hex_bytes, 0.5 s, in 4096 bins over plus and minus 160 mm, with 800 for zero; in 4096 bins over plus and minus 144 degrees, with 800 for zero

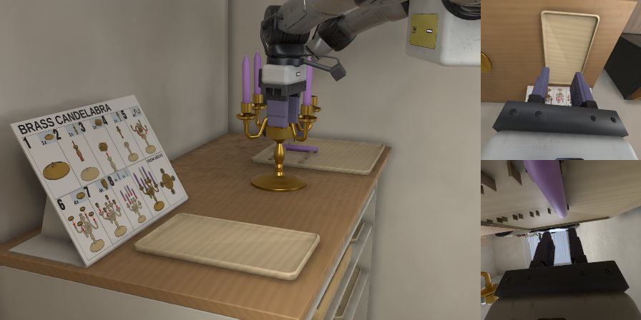R 214 385 1790, 71 64 -30, 38 1 92, 27. L 83 189 1006, -1 100 0, -48 0 -88, 38. Base. Camera 1321, 0 26 97, 100 -1 0

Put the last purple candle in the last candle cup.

82A8038297FD7FE800B7A800800800800800800982800800800
